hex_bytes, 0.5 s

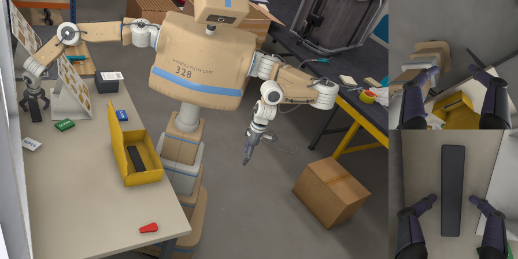R -550 1126 1348, -11 97 24, 90 0 44, 65, tips 0 -42 146, 0 40 146. L 407 904 1001, 0 100 0, -18 0 -98, 59, tips 0 38 146, 0 -37 146. Base. Camera 1942, 13 62 77, 98 -21 0

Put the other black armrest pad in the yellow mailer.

7FE8087F7800800800AC780088D7FF8007558058097FE802800800800882800800800800800800800800800
